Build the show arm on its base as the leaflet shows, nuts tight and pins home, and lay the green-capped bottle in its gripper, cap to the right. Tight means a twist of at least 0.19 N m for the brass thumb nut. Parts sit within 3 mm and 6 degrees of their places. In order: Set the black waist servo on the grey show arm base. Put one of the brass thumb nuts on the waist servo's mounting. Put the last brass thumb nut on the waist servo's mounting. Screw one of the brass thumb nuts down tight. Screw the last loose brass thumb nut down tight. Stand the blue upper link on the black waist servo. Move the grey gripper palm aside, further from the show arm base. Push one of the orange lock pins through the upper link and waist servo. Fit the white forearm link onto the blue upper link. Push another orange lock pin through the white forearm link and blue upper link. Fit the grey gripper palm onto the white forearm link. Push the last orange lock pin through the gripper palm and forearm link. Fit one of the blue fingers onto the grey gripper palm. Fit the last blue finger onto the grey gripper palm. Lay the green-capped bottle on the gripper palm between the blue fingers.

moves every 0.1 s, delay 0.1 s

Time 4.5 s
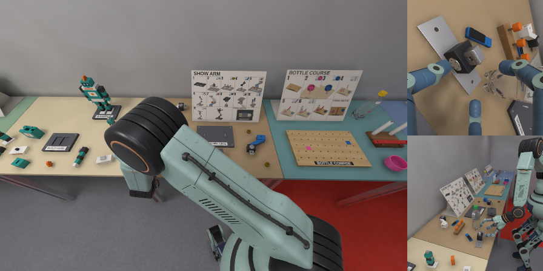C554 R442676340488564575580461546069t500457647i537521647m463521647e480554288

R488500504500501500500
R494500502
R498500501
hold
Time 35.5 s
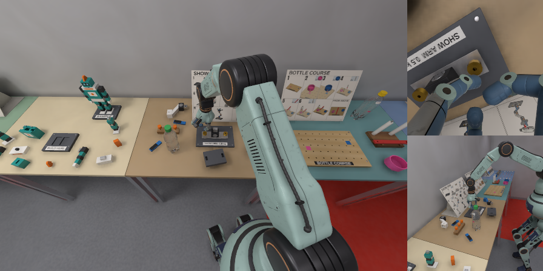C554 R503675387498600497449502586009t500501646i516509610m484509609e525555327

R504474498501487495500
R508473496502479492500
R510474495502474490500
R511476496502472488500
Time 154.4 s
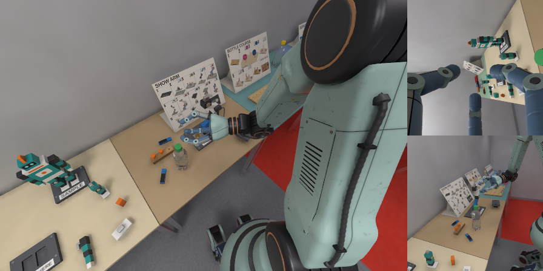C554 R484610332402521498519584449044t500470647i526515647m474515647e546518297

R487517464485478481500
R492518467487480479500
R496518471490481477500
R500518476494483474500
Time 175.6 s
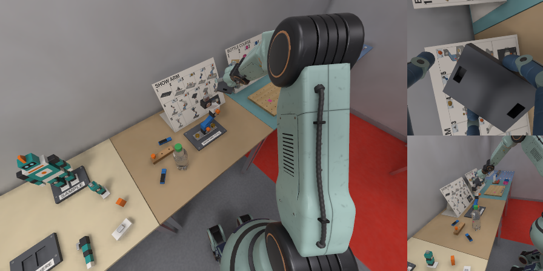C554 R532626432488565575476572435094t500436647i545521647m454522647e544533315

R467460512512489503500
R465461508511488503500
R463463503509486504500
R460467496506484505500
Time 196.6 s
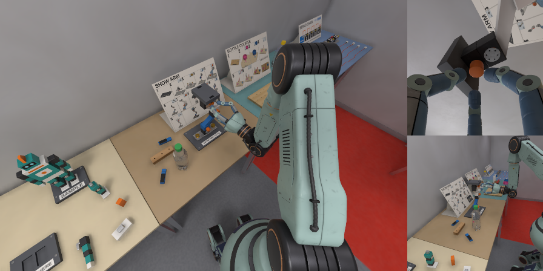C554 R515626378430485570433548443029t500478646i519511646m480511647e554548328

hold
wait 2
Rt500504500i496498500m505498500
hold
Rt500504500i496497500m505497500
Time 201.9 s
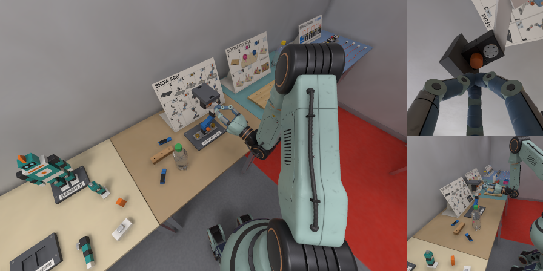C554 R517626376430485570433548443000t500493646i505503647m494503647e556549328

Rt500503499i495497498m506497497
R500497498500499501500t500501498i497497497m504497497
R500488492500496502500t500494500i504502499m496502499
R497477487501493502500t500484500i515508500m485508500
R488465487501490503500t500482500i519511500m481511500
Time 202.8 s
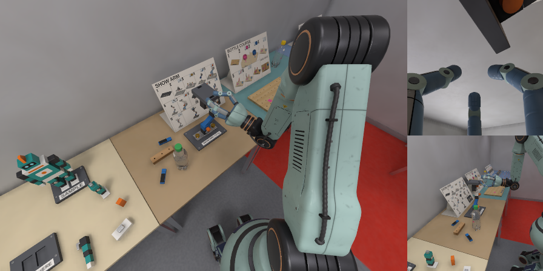C555 R508604368417481552445545430041t500471647i525513647m475513647e554534316

R477456482500486499500i499501500m501501500
R478456479500486498500
R479457477500486498500
R480458474500487497500
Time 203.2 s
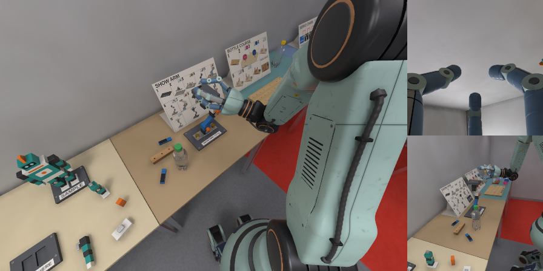C554 R498585359408482534461546420042t500471647i525515647m475514647e551520300

R480461471500487495500
R478464467500486493500t500501500
R476476471501484490500
R473504483502480486500
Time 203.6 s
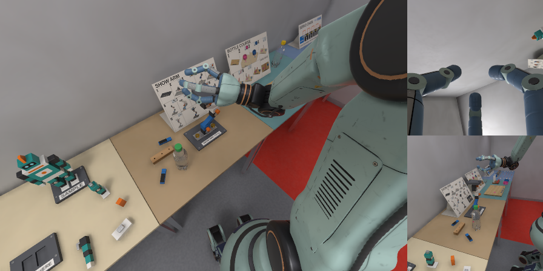C554 R488569345402491515482548414041t500471647i525515647m475515647e548510281

R471528494503478482500
R473541501504478481500
R476546502505478482500
R479549503506479482500
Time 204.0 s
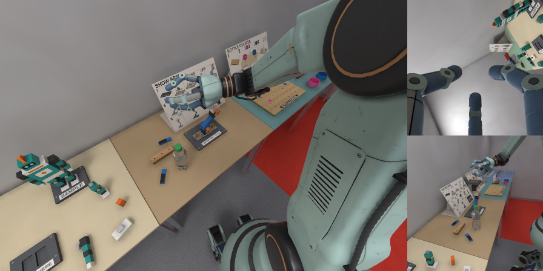C555 R478579341402513488517552416041t500472647i524515647m475515647e545512285

R482549504508480482500
R484550505509481483500
R486549507510482483500
R487549509511482484500
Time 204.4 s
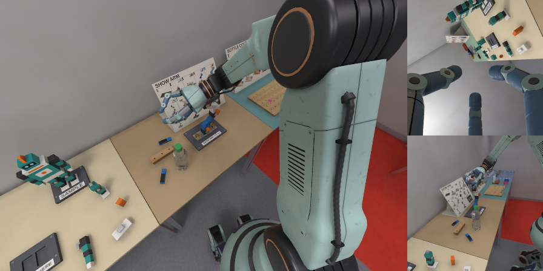C554 R469604342419543460558550436041t500472647i524515647m475515647e538522301

R487550511513482484500
R487550513514482485500
R487548515514482486500
R487548517515483487500
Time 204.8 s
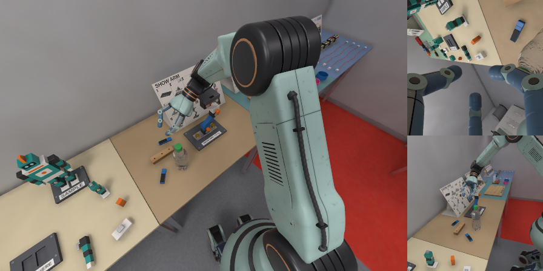C554 R465624346441565451581544461041t500472647i524515647m475515647e528533311

R486547519516483487500
R484546520517483488500
R482544521518483489500
R479542523519482490500
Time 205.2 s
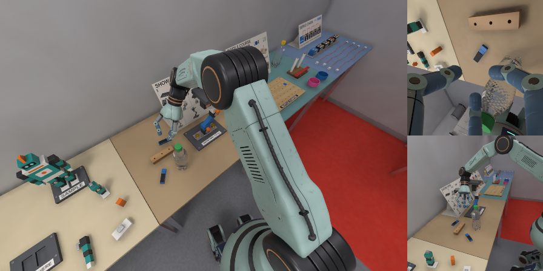C554 R458648356471586458595531498041t500472647i524515647m475515647e516547318

R476540524520482490500
R473539525521482491500
R470537523521482493500
R470534520519483494500
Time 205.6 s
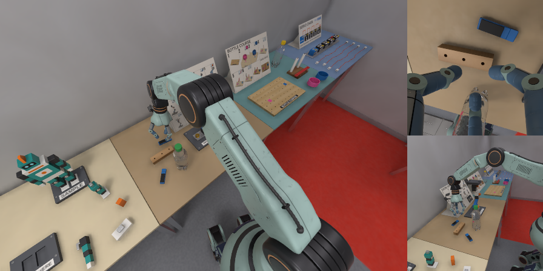C554 R448665367493598480594513531041t500472647i524515647m475515647e502563319

R474532516516486495500
R483529510511492498500
R492521504505496499500
R498510501502499500500
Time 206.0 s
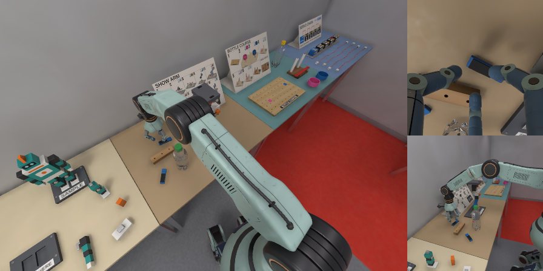C554 R439678373500600499588500548041t500472647i524515647m475515647e493577317

hold
hold
hold
R502509499500499500500
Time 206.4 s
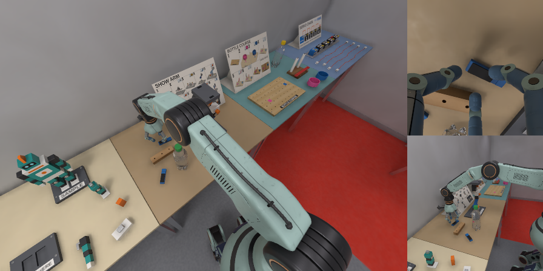C554 R439680374500600500587500548041t500472647i524515647m475515647e492579317

R504519498500498500500
R504520498
R502516499
R500512499
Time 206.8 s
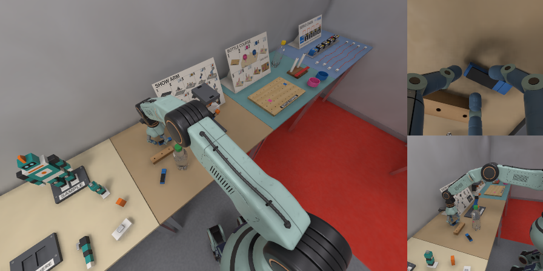C554 R440687373500600499587500550041t500472647i524515647m475515647e492582318

R500509500
R500505500
hold
hold
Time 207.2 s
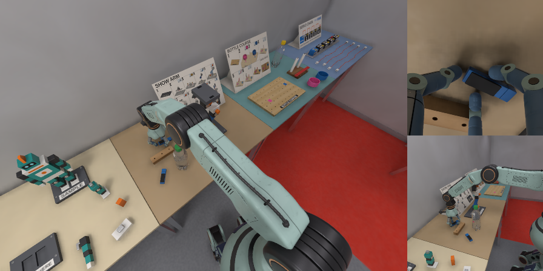C554 R440690373500600499587500550041t500472647i524515647m475515647e492585318

R500500500
R500502500
R500504500
R500500500
Rt500499500
hold
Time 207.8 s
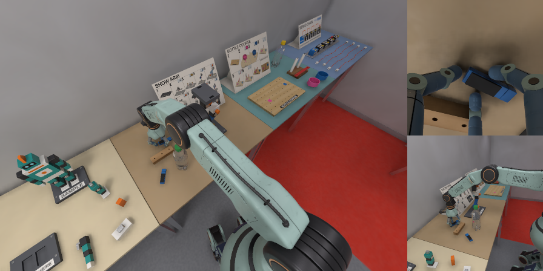C554 R440690373500600500587500550041t500472647i524515646m475515647e491585318

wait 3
Rt500503500i498499500m503498500
Rt500505500i496497500m505497500
Rt500505500
Rt500505500i496497500m505497500
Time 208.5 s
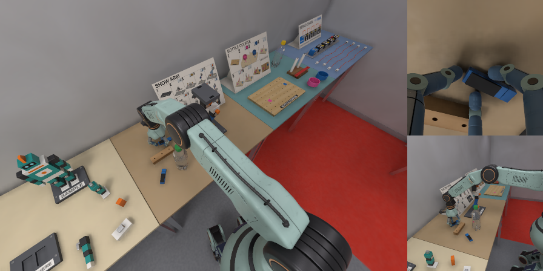C554 R440690373500600500587500550036t500474647i523514647m478513647e492585318

Rt500505500i496498500m505497500
Rt500505500i496498500m505497500
Rt500505500i496498500m505497500
Rt500505498i494496497m507496497
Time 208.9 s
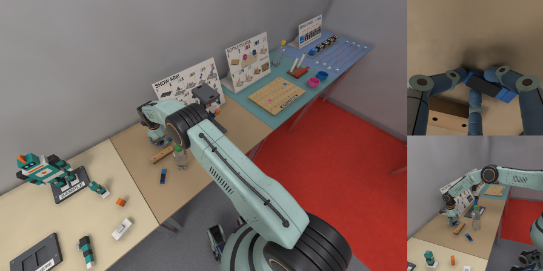C554 R440690373500600500587500550026t500479647i519511647m482510647e492585318

Rt500511494i485491492m515491491
Rt500518490i477487485m523487484
Ri476488485m524488484
Rt500513493i476491486
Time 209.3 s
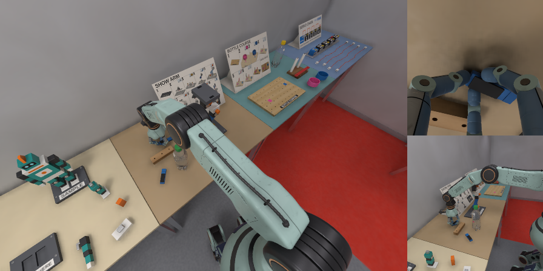C554 R440690373500600500587500550017t500486644i517507645m485506645e492585318

Rt500508496i476493487m524492486
Rt500506497i476494487m524494487
Ri476495487m524495487
Rm525496486
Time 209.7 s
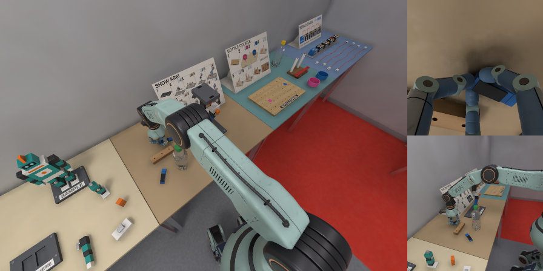C554 R440690373500600500587500550012t500491642i516505644m485504644e492585318

R501490498499500501500i475495487m525497487
R503476496496501503500t500505498i475496488
R509465490490505508500t500504498i475496487
R515460483483508514500i474495485m526497486
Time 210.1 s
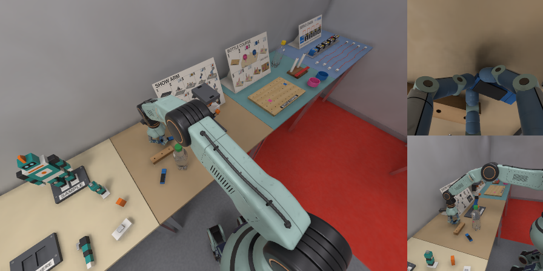C554 R440685372498600497587503549012t500491642i517506645m485504645e493580318

R516455481480510519500t500503498i473495485
R514451483481512522500m526498486
R511449488483514524500t500502499i474496486m527498486
R509448493487514525500
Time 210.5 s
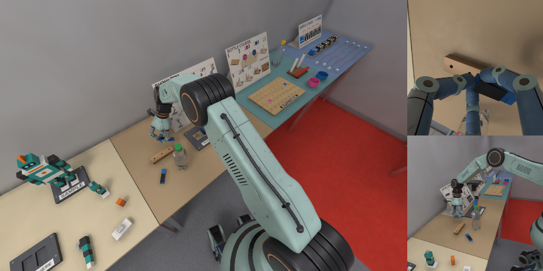C555 R445666364471593475588536532012t500491642i516506645m485504645e506561320

R510446499490515525500
R511447504493516523500t500501499m527499485
R512448508496516522500t500501500i474497486
R514449512498517521500i473497486m528499485
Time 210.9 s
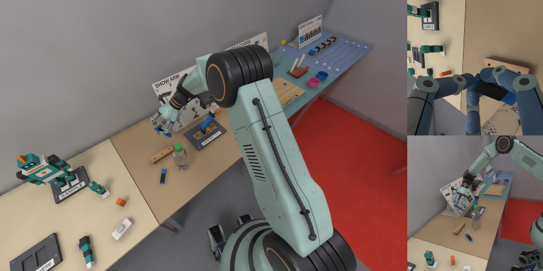C554 R449643363436572474573567506013t500490642i517506645m485505645e520545318

R517451515500518520500t500501500
R520454516502518518500t500499500i473497485
R524456518503518517500
R527458519504519515500i472498485
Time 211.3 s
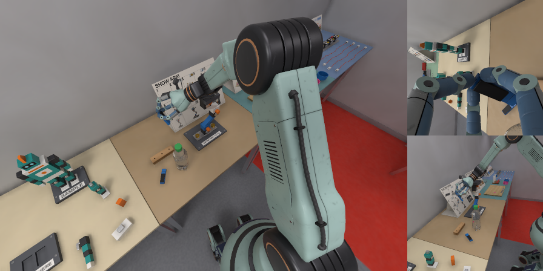C554 R455621370413550494550586490013t500490643i517506645m485506645e531532312

R530461519505520514500t500509494i478490487m522490486
R533464517506520512500i478490487
R538469517507521511500t500507496
R542474517507522509500i477492487m523493487
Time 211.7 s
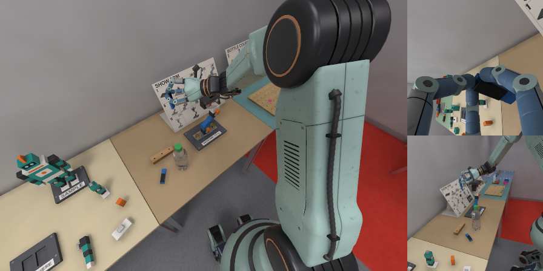C554 R468603379408530523527595486012t500491641i517505645m485504645e539523303

R545481515507523507500
R548486513507523506500
R547492511507522504500i477493487
R545496508506520502500
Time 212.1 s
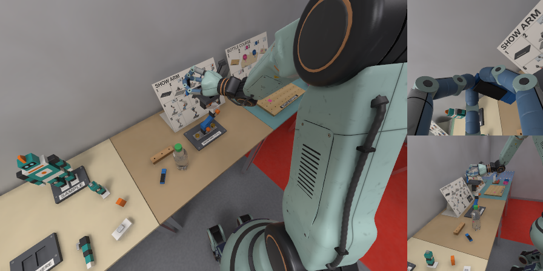C554 R485594385416517552513598489012t500491642i517505645m485504644e544517296

R537500505504517501500m523494487
R528503502503513500500
R516504501502507500500
hold
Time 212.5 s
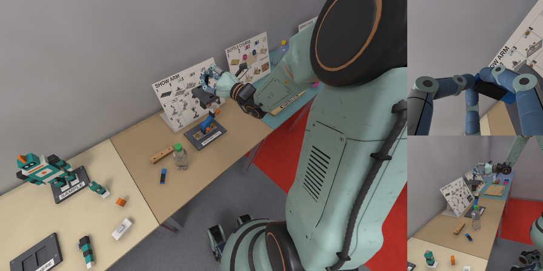C554 R505593389435510575508600494012t500491642i517505645m485504644e547515293

hold
hold
hold
Ri476493487m524495487
R498500502
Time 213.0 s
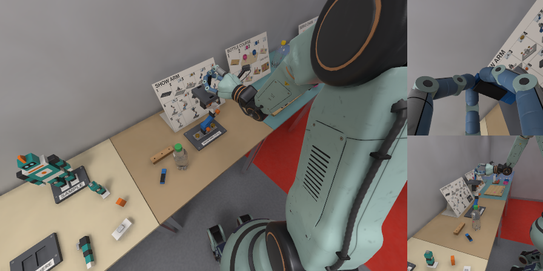C554 R507593389436509577507600494012t500491642i517505645m485504644e547516293

R490501509500500499500
R484502514499500497500i476494487
R482503516499500497500
R484502515500500498500
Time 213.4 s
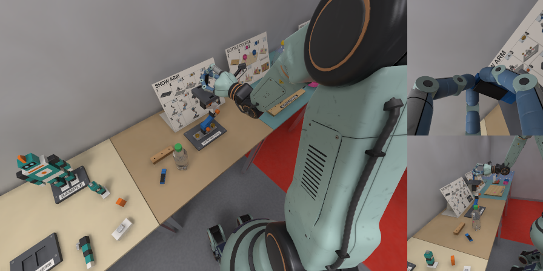C554 R504594392436510576509599494012t500491642i517505645m485504645e545517295

R487501512500501498500
R490501508500501498500t500506497
R495500504500500499500
hold
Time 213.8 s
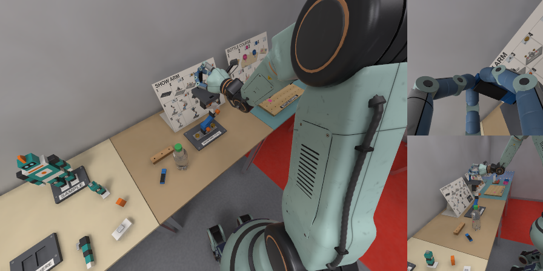C554 R497595398437513577512599494012t500491642i517506645m485504645e543518297

Rm524495487
R500500500
R500501500
R500502500i475494487
R501504500i475494486m525495486
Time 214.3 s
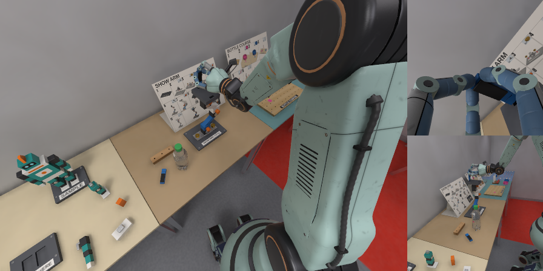C554 R497595398437513577513599494012t500491642i517506645m485504645e543518297

R501505500
R500506501
R500506500t500505497
R500506500
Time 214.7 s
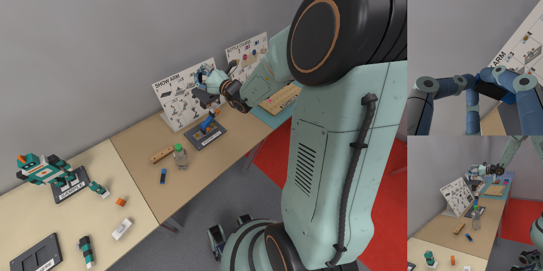C554 R497597399437513577513599494012t500492642i517506645m485504645e543519299

R500505500
R500505500m525496486
R501505500
R501505501
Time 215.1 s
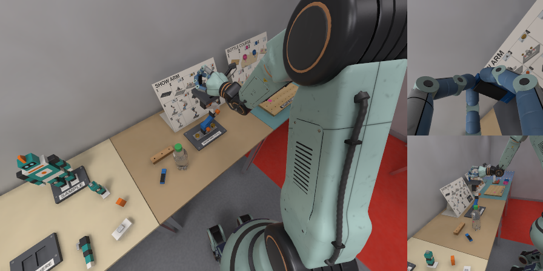C554 R497599399437513577513599494012t500492642i517506645m485504645e543521300

R501505501
R500505501
R501506500m526496486
R500500500
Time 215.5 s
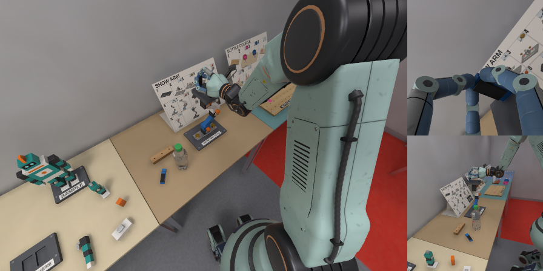C554 R497601399437512577512599494012t500491642i517505645m485504645e542522302

R500499500t500506497
Ri474495486
hold
hold
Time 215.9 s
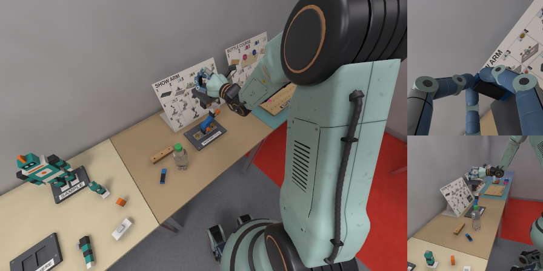C554 R497600399437513577512599494012t500491642i517505645m485504645e542521302

hold
Rt500503499i484494492m516495492
Rt500501500i496499499m504499499
Rt500499500i501501500m499501500
Rt500497500i503502500m497502500
Rt500492501i505504500m494505500
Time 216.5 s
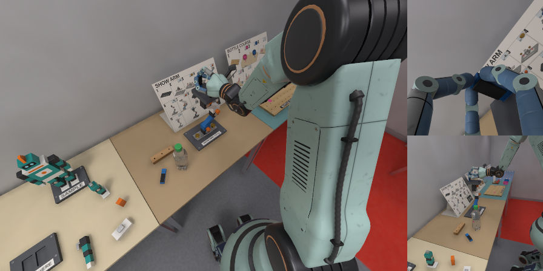C554 R497600399437513577512599494015t500490643i518505645m484504645e542521301

Rt500484503i508508501m491509501
Ri505507501m493509501
Rt500491502m496506501
hold
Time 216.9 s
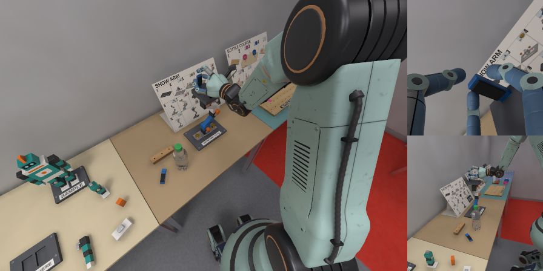C554 R497601399437513577513599494037t500475645i525512646m476511646e542521301

Rt500498501
hold
hold
R502500498
